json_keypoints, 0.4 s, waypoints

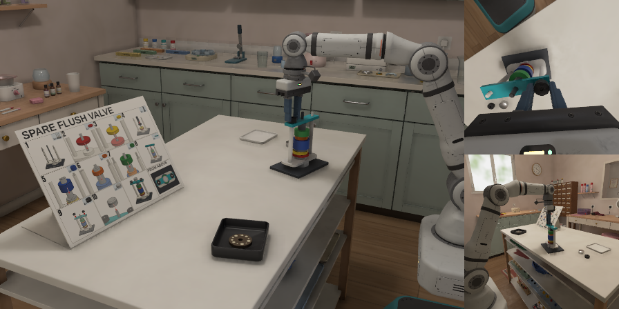R 596 41 189, 0 0 -100, 47 88 0, 29. Base. Camera 261 1426 597, 34 -87 -35, -93 -36 0
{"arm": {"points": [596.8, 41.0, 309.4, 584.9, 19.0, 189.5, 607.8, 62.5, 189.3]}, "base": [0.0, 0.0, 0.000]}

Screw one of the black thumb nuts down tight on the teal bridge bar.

{"arm": {"points": [597.0, 40.5, 309.2, 576.6, 31.6, 189.3, 616.3, 49.7, 189.1]}}
